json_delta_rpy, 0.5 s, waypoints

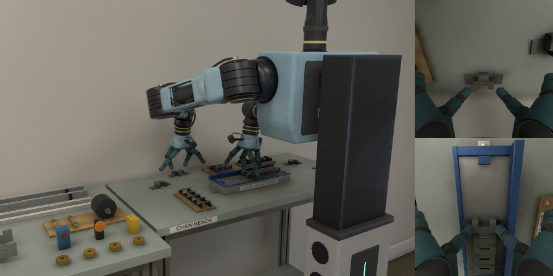R 362 -11 58, -1 15 -99, 100 0 -1, 112, tips 19 -92 115, 19 92 115, -19 27 133, -19 -24 134. L 579 133 41, 12 0 -99, -4 100 -1, 112, tips 19 92 115, 19 -91 115, -19 -30 131, -19 30 132. Base. Camera -739 828 483, 83 -51 -22, -52 -85 1

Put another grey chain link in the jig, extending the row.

{"right": {"position": {"x": 0.2, "y": 0.3, "z": -3.4}, "thumb": {"thumb_x": 0.0, "thumb_y": -0.1, "thumb_z": -0.6}, "index": {"index_x": 0.0, "index_y": -0.1, "index_z": 0.5}, "middle": {"middle_x": 0.0, "middle_y": -13.8, "middle_z": -2.9}, "ring": {"ring_x": 0.0, "ring_y": 13.7, "ring_z": -3.4}}, "left": {"position": {"x": 0.0, "y": 0.1, "z": 0.0}, "thumb": {"thumb_x": 0.0, "thumb_y": -0.3, "thumb_z": -0.1}, "index": {"index_x": 0.0, "index_y": -0.3, "index_z": -0.4}, "middle": {"middle_x": 0.0, "middle_y": -0.1, "middle_z": -0.1}, "ring": {"ring_x": 0.0, "ring_y": 0.1, "ring_z": 0.4}}}
